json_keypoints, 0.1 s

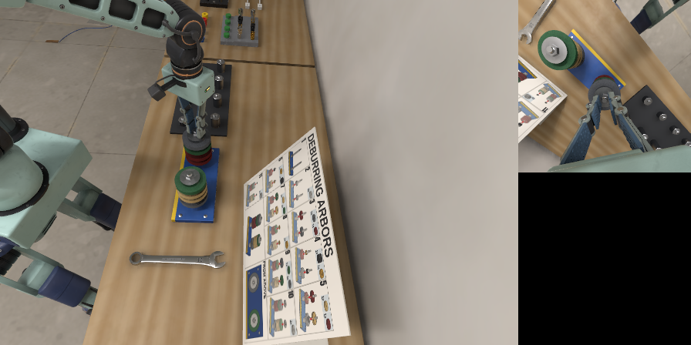R 368 266 168, 0 1 -100, -96 28 0, 18. Base. Camera 600 -221 758, -6 56 -83, 97 23 9
{"arm": {"points": [368.1, 265.3, 287.5, 386.2, 261.0, 167.5, 349.7, 271.5, 167.6]}, "base": [0.0, 0.0, 0.000]}

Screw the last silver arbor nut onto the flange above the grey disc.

{"arm": {"points": [369.3, 265.6, 289.5, 383.8, 262.2, 169.6, 355.7, 270.3, 169.5]}}
